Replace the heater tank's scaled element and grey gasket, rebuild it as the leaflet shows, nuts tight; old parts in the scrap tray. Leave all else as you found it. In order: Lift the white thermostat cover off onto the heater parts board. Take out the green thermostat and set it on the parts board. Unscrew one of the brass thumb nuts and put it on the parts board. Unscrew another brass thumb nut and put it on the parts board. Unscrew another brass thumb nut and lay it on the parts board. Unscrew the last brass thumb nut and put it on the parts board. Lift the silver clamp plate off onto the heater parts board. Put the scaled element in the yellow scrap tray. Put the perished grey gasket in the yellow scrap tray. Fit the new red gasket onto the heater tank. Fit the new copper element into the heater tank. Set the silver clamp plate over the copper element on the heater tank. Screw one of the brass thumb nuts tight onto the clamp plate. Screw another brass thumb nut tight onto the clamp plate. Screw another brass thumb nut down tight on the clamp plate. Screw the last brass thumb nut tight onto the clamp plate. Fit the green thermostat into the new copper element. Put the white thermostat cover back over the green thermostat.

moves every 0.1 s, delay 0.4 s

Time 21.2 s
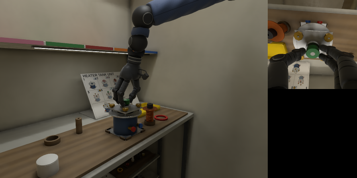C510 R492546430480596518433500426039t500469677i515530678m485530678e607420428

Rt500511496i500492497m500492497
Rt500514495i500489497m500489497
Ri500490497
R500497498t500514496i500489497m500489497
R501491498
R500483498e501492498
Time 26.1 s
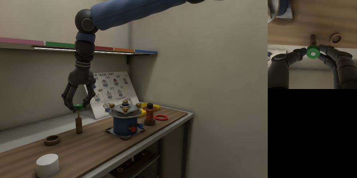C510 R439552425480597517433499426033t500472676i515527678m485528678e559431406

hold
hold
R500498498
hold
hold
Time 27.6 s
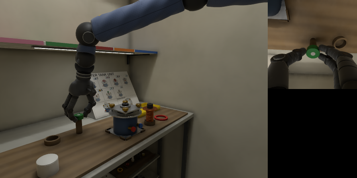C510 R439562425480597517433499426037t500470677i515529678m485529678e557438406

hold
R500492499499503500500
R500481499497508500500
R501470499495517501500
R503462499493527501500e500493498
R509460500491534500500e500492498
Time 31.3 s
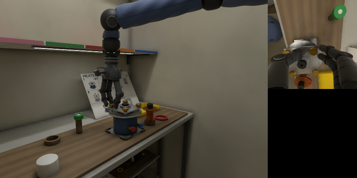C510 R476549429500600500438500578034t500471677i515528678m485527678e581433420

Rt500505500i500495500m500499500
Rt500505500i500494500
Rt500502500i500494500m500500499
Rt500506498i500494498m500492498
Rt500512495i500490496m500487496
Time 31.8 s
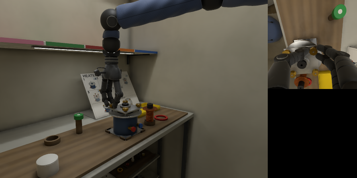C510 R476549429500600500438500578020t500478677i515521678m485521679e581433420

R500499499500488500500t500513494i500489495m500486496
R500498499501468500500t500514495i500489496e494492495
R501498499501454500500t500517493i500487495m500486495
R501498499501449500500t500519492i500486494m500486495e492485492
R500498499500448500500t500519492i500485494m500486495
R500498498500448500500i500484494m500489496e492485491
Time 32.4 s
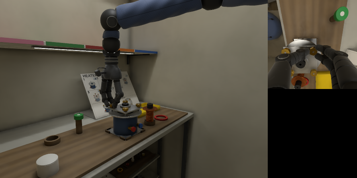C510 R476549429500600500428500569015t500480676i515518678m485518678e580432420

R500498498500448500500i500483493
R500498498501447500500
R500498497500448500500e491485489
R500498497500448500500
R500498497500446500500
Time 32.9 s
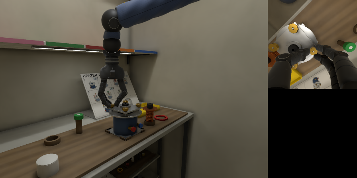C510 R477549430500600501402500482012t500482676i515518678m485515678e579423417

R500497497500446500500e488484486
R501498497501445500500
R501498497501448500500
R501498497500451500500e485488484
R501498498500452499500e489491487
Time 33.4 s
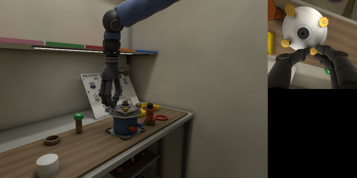C510 R476549430499600500462500408012t500482676i515518678m485515678e575413411

R501498498500452500500e492499494
R502498498500453500500e496504499
R502498498501453500500e496505500
R502498498501453500500e496505500
R501498499500453500500e496505500
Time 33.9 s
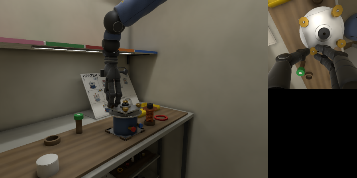C510 R475549430499600500554501416012t500482676i515517678m485515678e570404403

R501498499500453499500e495507500
R501498499501453500500e496505500
R501498499501453500500e496505500
R502498499501454500500e496505500
R501498499500453500500e496505500
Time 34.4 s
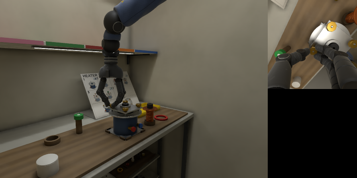C510 R475549429499600499599501488012t500482676i515517678m485515678e570403402

R501498500500453500500e496505500
R501498500501452500500e496505500
R501498499501453500500e497505500
R501498499500454500500e497504500
R500498500500468500500e497504500
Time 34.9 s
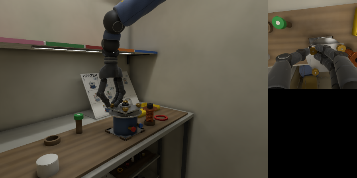C510 R475549429500600500572500570012t500482676i515517678m485515678e569403402

R500498500501486500500
hold
hold
Rt500513495i500490496m500493498e500508504
R500497499500502500500t500503499i500498499m500498499e503511508
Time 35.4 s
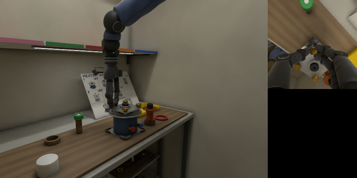C510 R476549429500600500506500600012t500482676i515517678m485515678e569403402

R500496499500510500500t500499500i500501500m500501500e507519515
R500496499500521500500t500498500i500502500m500502500e509527520
R500496499500536500500t500497500i500503500m500503500
R499497499500548500500t500495500i500505500m500506500
R498498498500553500500i500505500m500506500
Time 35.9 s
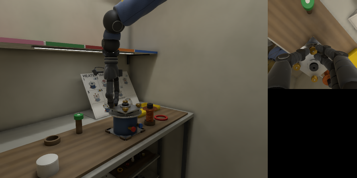C510 R476548429500600500508500600014t500481677i515518678m485516678e570404403

R499500498500554500500i500503500
R500499499500552500500
R500499500500551500500
R500499500500551500500
R500499499500551500500e500519506
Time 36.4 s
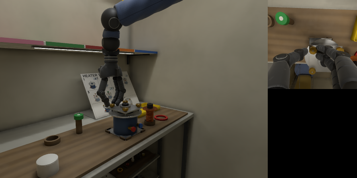C510 R475548429500600500577500564026t500475677i515524678m485522678e576416412

R500499499500549500500e499512503
R500498499500545500500
R500498499500543500500
R501499499500545499500e499516503
R501499499500548500500
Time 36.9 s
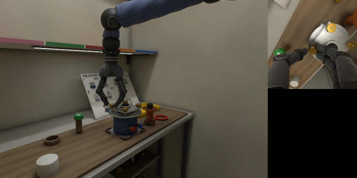C510 R476548429499600500597501474027t500474677i515524678m485524678e579426418

R501499499500550500500
R501499499500549500500e499516503
R500498498500548500500
R501498498500548500500
R501499498499548500500
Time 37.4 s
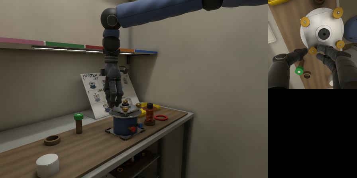C510 R476548430499600501542501409027t500474677i515524678m485524678e581433421

R501499498499549500500e497514501
R501499498500549499500
R501498498500549500500
R501499498500549500500
R501499499500548500500e497511500
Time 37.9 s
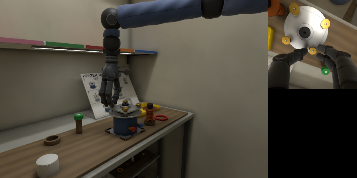C510 R476548430499600501453500412027t500474677i515524678m485524678e583441423

R501499497500547500500
R500498497500546500500e496508499
R500498497500547500500e495503498
R500498497500547500500e495503498
R500499497500544500500e497497498
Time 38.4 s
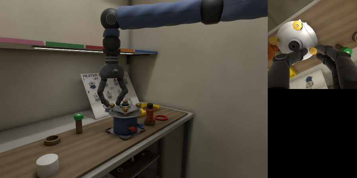C510 R476548430500600501401500483027t500474677i515524678m485524678e583446424

R500501498500539500500e496486496
R500500499500528500500e494484495
R501500498500513500500
R500499498
hold
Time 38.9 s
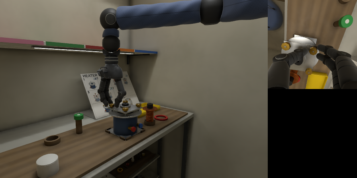C510 R476548429500600501423500563027t500474677i515524678m485524678e582447424

hold
Rt500506500i500495500m500495500
hold
Rt500506500i500495500m500495500
Rt500506500i500495500m500495500
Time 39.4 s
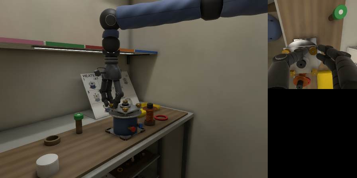C510 R476549429500600501436500576027t500474677i515524678m485524678e582442423

Rt500501500i500495500m500495500
Ri500498500m500500499
Rt500506497i500497498m500496498
Rt500511495i500494497m500494497
Rt500514495i500492497m500491497
Rt500513495m500491497
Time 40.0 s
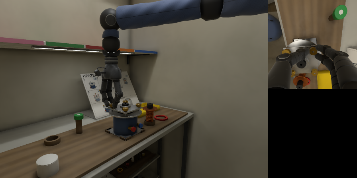C510 R476549429500600501435499576016t500480678i515518679m485518679e582442423

R500498499500489500500i500492497e497492497
R500498500500469500500
R500497500500456500500e497488496
R500498500500452500500
R500498500500452500500e496487495
R500497500500450500500
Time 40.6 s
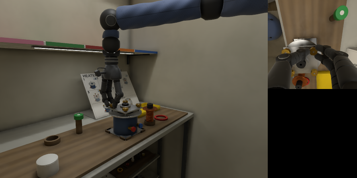C510 R476549429500600501430500572014t500482676i515518678m485517678e582441423

R500497500500449500500e495486494
R499498500500449500500
R499498499501449500500e493486492
R499497499501450501500
R499498499500450500500e493487492
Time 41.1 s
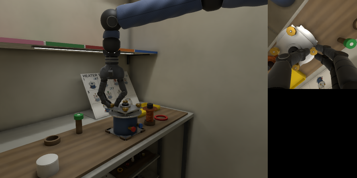C510 R477549429500600500400500492014t500482676i515518678m485517678e581433420

R499497499500449500500
R499498498501448500500e491483489
R499498497501447500500
R499497497500447500500
R500497498500447500500e490485488
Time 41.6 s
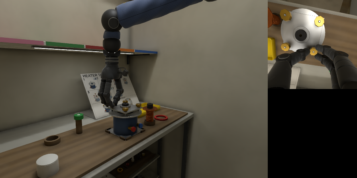C510 R476549430500600501449500414014t500482676i515518678m485517678e578424417

R500498497500446500500
R500497497501446500500
R501498497501446500500e488484484
R501498497500446500500
R501497497500448500500e490491488
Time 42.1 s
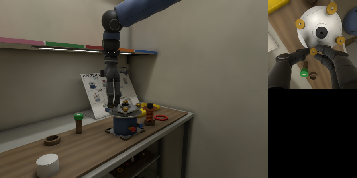C510 R475549430500600500544501410014t500481676i515517677m485517678e575413411

R502498498500450500500e495498495
R502498498500452500500e497503499
R502498498500452500500e498505501
R502498498500452500500e498505501
R502498498500452500500e497505501
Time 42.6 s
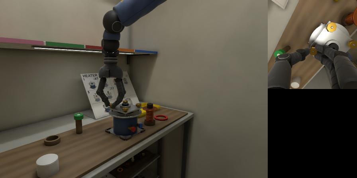C510 R475549429500600500600500490014t500481677i515517677m485517678e569404403

R502498498501451500500e498504501
R502498499501453500500e498505501
R502498499500455500500e498505501
R502498499500468500500e498505501
R501498500500486500500
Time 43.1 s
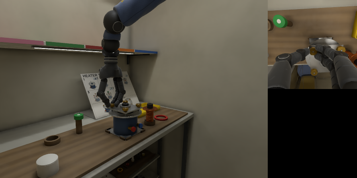C510 R475549429500600500568500573014t500481677i515517677m485517678e569403402

hold
hold
R501497499t500508497i500495498m500495498e499508504
R501497499501502500500t500502500i500499500m500499500e501509506
R501496500501510500500t500499500i500501500m500501500e501511507
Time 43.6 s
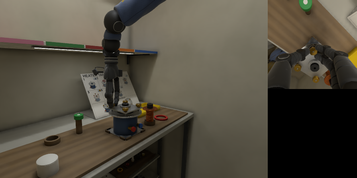C510 R476549429499600500510500600014t500481677i515517677m485517678e570403402

R501495499500521500500t500498500i500502500m500502500e502512508
R500496499500536500500t500497499i500504500m500504500
R499498499500547500500t500496499i500505500m500505500
R499500499500552500500t500496499i500505500m500505500
R499500499500554500500i500503500
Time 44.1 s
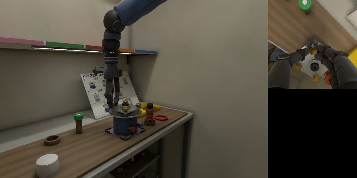C510 R476548429499600501515500599016t500479677i515518678m485518678e571404404

R499499499500554500500t500499500
R500498499500552500500
R500498499500551500500e502521509
R500499499500551500500
R500499499500550500500
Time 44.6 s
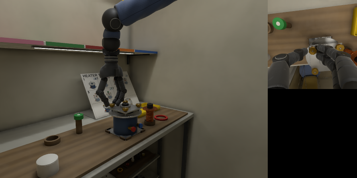C510 R475548429499600500585500553027t500474676i515524678m485523678e575414411

R501499499500551500500e499520506
R501499499500550500500
R500498499500550500500
R501499499499550500500
R501499499500550500500e500517504
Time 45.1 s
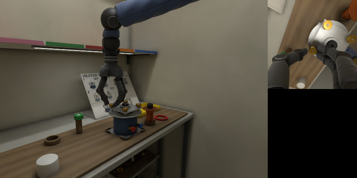C510 R475548429499600501592501460027t500474676i515524678m485524678e579424417

R501499499500550500500
R501498498500550500500
R501499498499549500500
R501499498499548500500e496514501
R501499498500548499500
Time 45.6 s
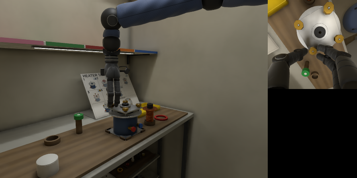C510 R476548430499600501521501402027t500474676i515524678m485524678e581433421

R500498498500548500500
R501499498500549500500
R501498499500548500500e498513501
R501499497500548500500
R500498497500548500500
